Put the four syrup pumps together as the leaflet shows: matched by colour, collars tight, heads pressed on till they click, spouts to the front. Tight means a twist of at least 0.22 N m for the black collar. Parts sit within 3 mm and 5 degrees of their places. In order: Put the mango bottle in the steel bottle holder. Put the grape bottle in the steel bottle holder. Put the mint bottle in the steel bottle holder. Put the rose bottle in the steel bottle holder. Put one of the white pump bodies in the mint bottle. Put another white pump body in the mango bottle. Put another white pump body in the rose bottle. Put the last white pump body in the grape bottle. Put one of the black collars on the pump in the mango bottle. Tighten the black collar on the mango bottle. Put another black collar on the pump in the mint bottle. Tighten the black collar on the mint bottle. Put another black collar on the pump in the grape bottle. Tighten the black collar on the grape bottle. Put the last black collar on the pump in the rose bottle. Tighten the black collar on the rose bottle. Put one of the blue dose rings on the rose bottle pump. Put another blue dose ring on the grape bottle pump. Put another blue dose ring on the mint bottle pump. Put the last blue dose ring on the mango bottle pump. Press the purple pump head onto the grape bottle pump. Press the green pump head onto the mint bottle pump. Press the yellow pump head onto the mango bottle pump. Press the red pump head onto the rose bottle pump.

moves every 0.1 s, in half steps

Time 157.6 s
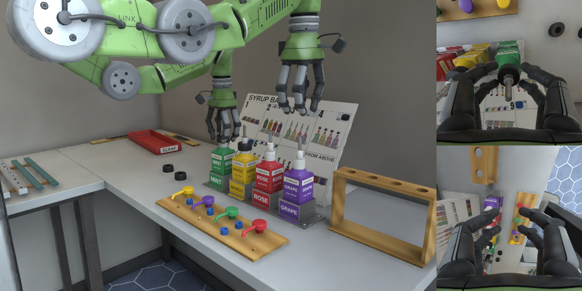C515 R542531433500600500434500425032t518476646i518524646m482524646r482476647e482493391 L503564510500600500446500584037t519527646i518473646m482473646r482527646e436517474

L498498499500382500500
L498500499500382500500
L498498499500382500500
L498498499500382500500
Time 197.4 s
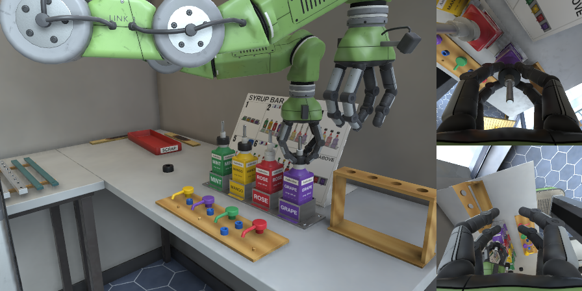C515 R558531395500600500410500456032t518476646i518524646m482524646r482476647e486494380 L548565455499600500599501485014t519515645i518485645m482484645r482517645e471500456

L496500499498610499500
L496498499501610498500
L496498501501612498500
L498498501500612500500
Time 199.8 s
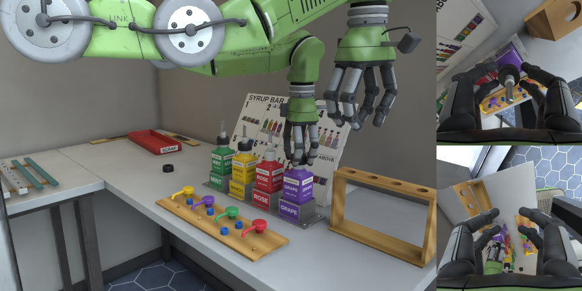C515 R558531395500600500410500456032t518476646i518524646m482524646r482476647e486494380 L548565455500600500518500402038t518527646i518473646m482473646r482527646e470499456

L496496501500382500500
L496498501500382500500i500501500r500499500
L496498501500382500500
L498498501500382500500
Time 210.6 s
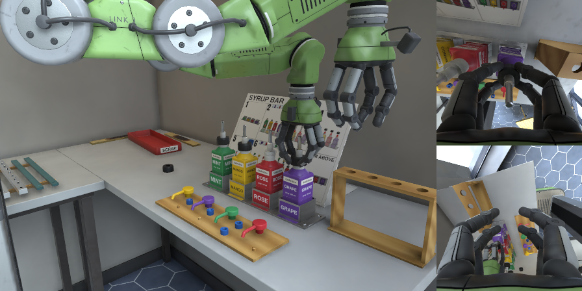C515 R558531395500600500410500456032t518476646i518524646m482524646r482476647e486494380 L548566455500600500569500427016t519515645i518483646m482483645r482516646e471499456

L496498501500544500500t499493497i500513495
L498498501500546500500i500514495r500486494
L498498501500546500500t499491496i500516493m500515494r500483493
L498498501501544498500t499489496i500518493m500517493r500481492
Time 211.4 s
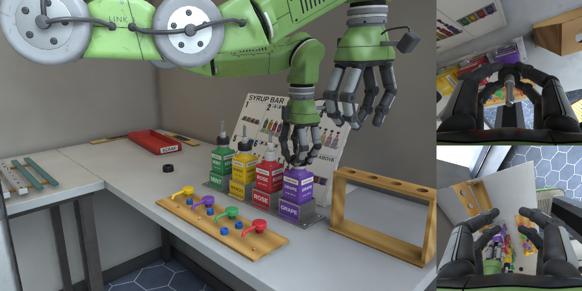C515 R558530395500600500410500456032t518476646i518524646m482524646r482476647e486494380 L548566455500600500535500406016t520515645i518482646m482484645r482516645e471498456

hold
hold
L496498501500496500500t499489496i500518493m500516494r500483493
L496500501500494500500t499496499i500508498m500507498r500493498
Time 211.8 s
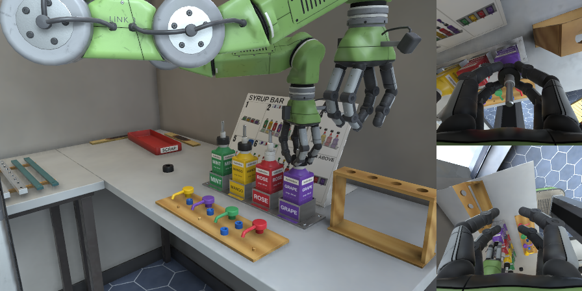C515 R558531395500600500410500456032t518476646i518524646m482524646r482476647e486494380 L548566455500600500536500407016t520515645i518482646m482485645r482516645e471498456

L496500501500496500500t500501500i500499500m500499500r500501500
Lt500501500m500499500
Lt500501500i500498500m500498500r500501500
Lt500502500i500498500m500498500r500502500
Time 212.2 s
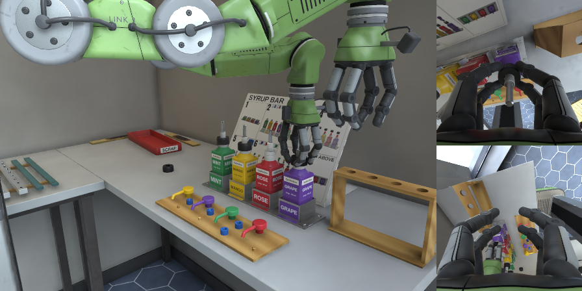C515 R558531395500600500410500456032t518476646i518524646m482524646r482476647e486494380 L548566455499600500538501407020t521517646i518480646m482482645r482518646e471498456

Lt499505500i500496500m500496500r500504500
Lt498509500i500493500m500492500r500508500
Lt498510500m500490500
Lt499506501i500497501m500494501r500505501
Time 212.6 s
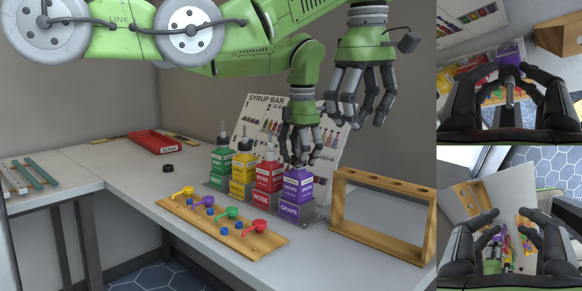C515 R558531395500600500410500456032t518476646i518524646m482524646r482476647e486494380 L548567455499600500538501407034t519525646i518475646m482476646r482524646e471498456

L496492499t500503501i500497501m500496501r500504501
L496472499t500504501i500495501m500495501r500506501
L498448501i500495500r500505500
L496426501m500497500
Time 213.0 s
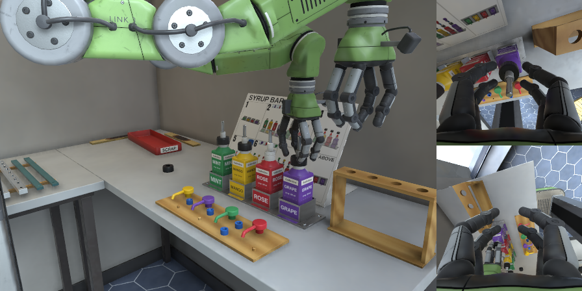C515 R558531395500600500410500456032t518476646i518524646m482524646r482476647e486494380 L548561455500600500538500407044t519530647i518470647m482470647r482530647e470497456

L490416505500496500500
L473426519500478500500
L450446535499460502500
L430464553499446502500
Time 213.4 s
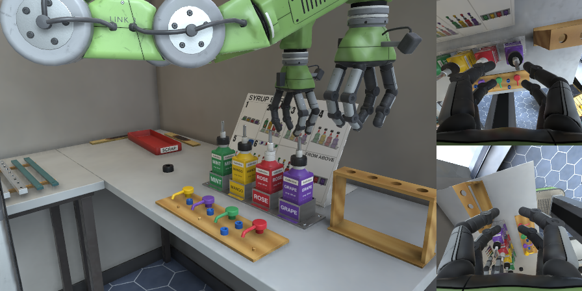C515 R558531395500600500410500456032t518476646i518524646m482524646r482476647e486494380 L543546459501600500552500414046t519531647i518468647m482469647r482531647e466497458

L419480562499436502500
L412490564499430502500
L412496564501430502500
L414500564501430504500
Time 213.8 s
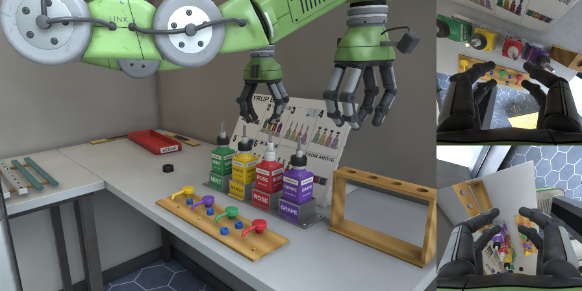C515 R558530396500600500410500456032t518476646i518524646m482524646r482476647e486494380 L525543472502600500586499449046t519531647i518468647m482469647r482531647e451504463

L416502565499430504500
L416504565499430502500
L416508567501430502500
L415512569501430504500
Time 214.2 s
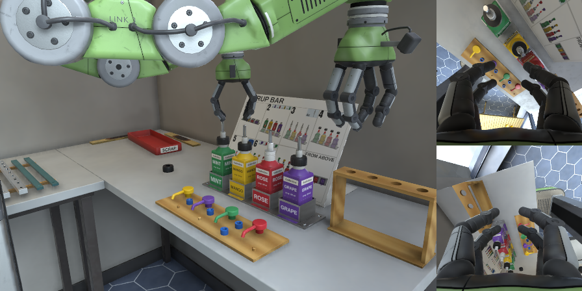C515 R558531395500600500410500456032t518476646i518524646m482524646r482476647e486494380 L508543486502600500600498499046t519531647i518468647m482469647r482531647e437509467

L417514571499430504500
L420518572499430502500
L424524574501432502500
L427530577501434502500
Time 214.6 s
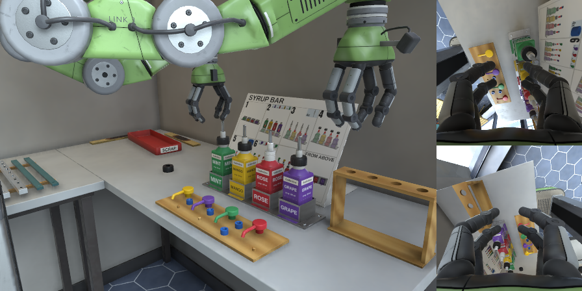C515 R558530395500600500410500456032t518476646i518524646m482524646r482476647e487494380 L491547502501600500587499549046t519531647i518468647m482469647r482531647e427513469

L431536578501432502500
L434544575499432502500
L437548573499432502500
L439552572501432502500
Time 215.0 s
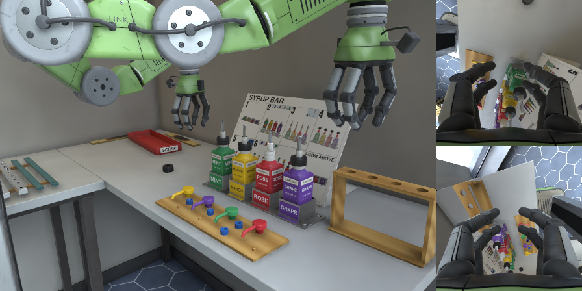C515 R558530396500600500410500456032t518476646i518524646m482524646r482476647e487494380 L477556518501600499552501585046t519531647i518468647m482469647r482531647e422521473

L444554569502430501500
L447556566502430501500
L448558564502430501500
L448560564502430501500
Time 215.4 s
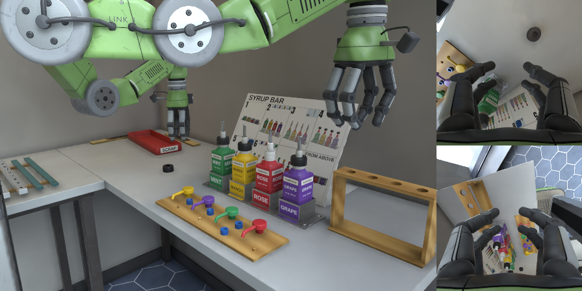C515 R558530396500600500410500456032t518476646i518524646m482524646r482476647e486494380 L466569533500600499502501600046t519531647i518468647m482469647r482531647e419528476

L450562563502430501500
L453564559502432501500
L456564556502436501500
L464558544502450501500
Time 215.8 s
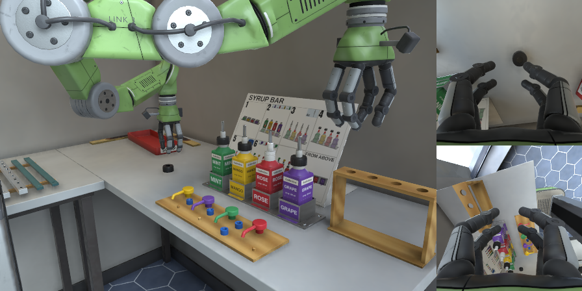C515 R558530396500600500410500456032t518476646i518524646m482524646r482476647e486494380 L456583547500600499453501588046t519531647i518468647m482469647r482532647e418530481

L475548528502466501500
L488534511502484499500
L496522501
L501510498
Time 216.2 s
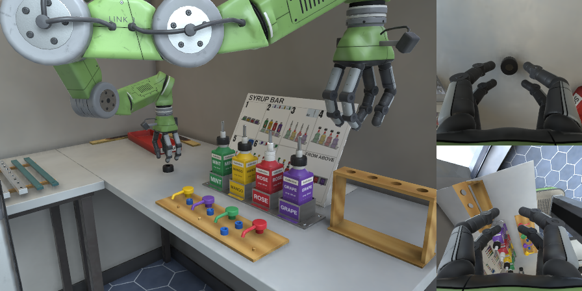C515 R558530396500600500410500456032t518476646i518524646m482524646r482476647e486494380 L453591551501600499439501579046t519531647i518468647m482469647r482532647e417530483

L501504498
L499502498
hold
Le503478503
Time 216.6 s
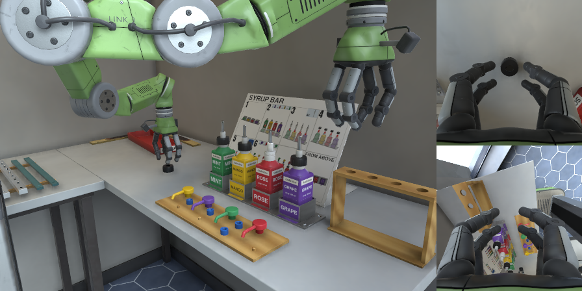C515 R558530396500600500410500456032t518476646i518524646m482524646r482476647e486494380 L453592551501600500440501580046t519531647i518468647m482469647r482532647e417530482

hold
Le503478505
Le503478505
L501498498
L503500497
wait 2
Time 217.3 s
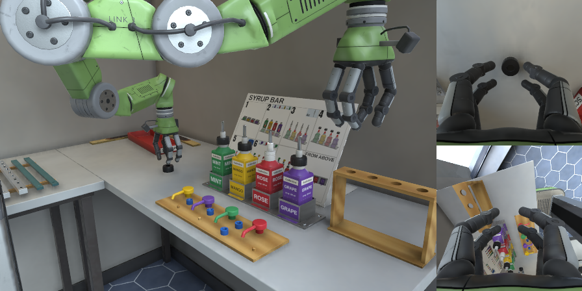C515 R558530396500600500410500456032t518476646i518524646m482524646r482476647e486494380 L453592551501600500440501580046t519531647i518468647m482469647r482532647e417530482

hold
L496516499
L496532499
L498536499
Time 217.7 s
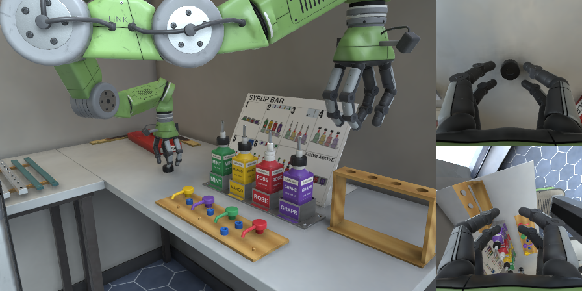C515 R558530396500600500410500456032t518476646i518524646m482524646r482476647e486494380 L453596551500600500440501580046t519531647i518468647m482469647r482532647e417530483

L498532499
L499520498502500501500
hold
hold
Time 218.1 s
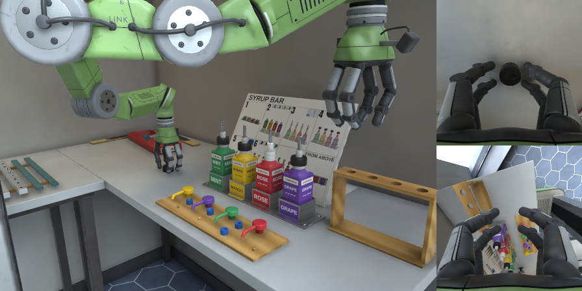C515 R558530396500600500410500456032t518476646i518524646m482524646r482476647e486494380 L453601551500600500440500580046t519531647i518468647m482469647r482532647e417531483

hold
Lt500494500i500506500m500505500r500494500
L498500499t500488500i500512500m500511500r500489500
L498502499t500487500i500513500m500512500r500488500
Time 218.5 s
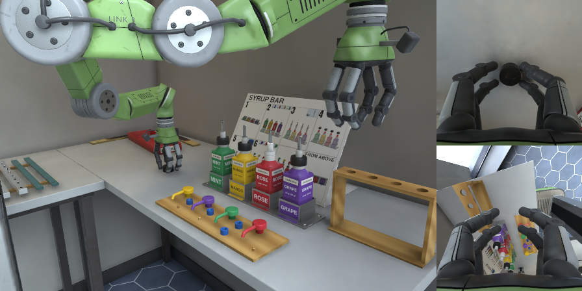C515 R558530396500600500410500456032t518476646i518524646m482524646r482476647e486494380 L453601551500600500440500580032t519523647i518475647m482475647r482525647e417531483

Lt500494500i500511500m500511500r500489500
L500502500t500496500m500505500r500495500
L501498498t500496498i500505498m500505498r500495498
L502480492500496500500t500488495i500515493m500515494r500485494
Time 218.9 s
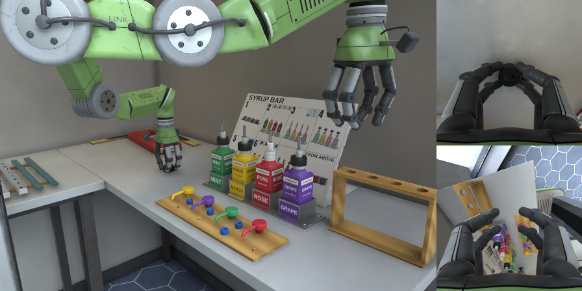C515 R558530396500600500410500456032t518476646i518524646m482524646r482476647e486494380 L453601551500600500439500579019t519518646i518482647m482482646r482518646e417530483

L508458486500492500500t500484493i500521490m500520491r500479491
L524438467500480500500t500489496i500516493m500516494r500484494
L540428447500468500500t499490496i500518493m500515494r500482492
L548420435498460501500t499489496i500520492m500516493r500480491
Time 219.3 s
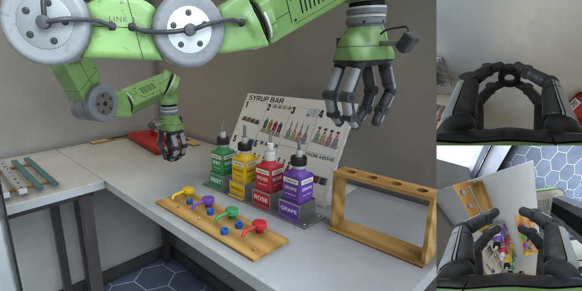C515 R558530396500600500410500456032t518476646i518524646m482524646r482476647e486494380 L460587542500600501426499567014t519514645i518484645m482485645r482517645e417531478

L554416428498456501500m500517493
L559418426498454499500i500518492m500516493r500482492
L559420426498454499500t499489495i500517493m500515494r500483493
L561422426498454499500t499489496i500516494m500514495r500484494
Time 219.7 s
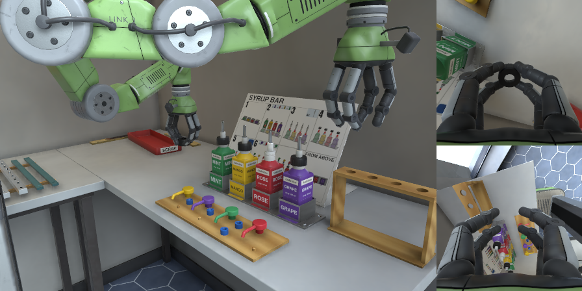C515 R558530396500600500410500456032t518476646i518524646m482524646r482476647e486494380 L472569527500600501408500539014t520515646i518484645m482484645r482517645e419531474

L563424427498452499500t499490496i500515494r500485494
L560430430498454499500m500513495
L557434433498458499500i500514494r500486494
L560436432498458499500t499491496i500514495m500512495r500486495
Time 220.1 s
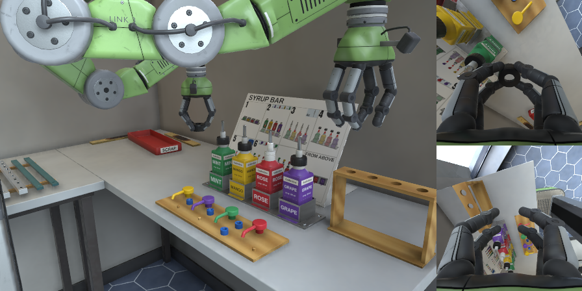C515 R558530396500600500410500456032t518476646i518524646m482524646r482476647e486494380 L486554512500600501400500506015t520515646i518484646m482484645r482517645e425522472

L567436428498456499500r500487495
L574442426498454499500i500513495
L583452424498454499500
L591466425499456498500i501515494m501513495r501485494
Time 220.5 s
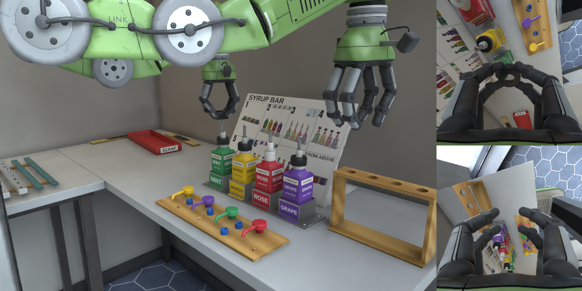C515 R558530395500600500410500456032t518476646i518524646m482524646r482476647e486494380 L503543495499600500404499472015t520515646i518484646m482484645r482517645e434509470

L595478424499458498500e570470487
L597490426499462498500t498490496i501516494m501514495r501484494e573468486
L598500429499464498500e575474485
L588508436499468498500
